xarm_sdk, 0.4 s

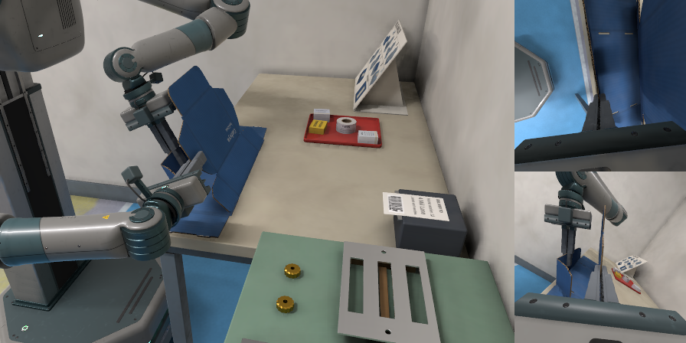R 510 -154 885, 0 100 1, 91 -1 42, 3. L 419 -51 819, 43 0 -90, 90 1 43, 3. Base. Camera 806 -909 1313, -19 85 -50, 98 21 -1
right.set_servo_cartesian([509.7, -153.5, 885.4, 88.3, -64.9, -178.6])
right.set_gripper_position(21)
left.set_servo_cartesian([419.5, -51.1, 819.0, 154.6, 0.1, 90.4])
left.set_gripper_position(18)
base.move(0.0, 0.0, 0.0)

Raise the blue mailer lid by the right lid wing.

right.set_servo_cartesian([539.7, -150.5, 900.5, 89.9, -79.6, -179.6])
right.set_gripper_position(1)
left.set_servo_cartesian([421.6, -51.5, 818.3, 154.3, 0.3, 90.3])
left.set_gripper_position(0)
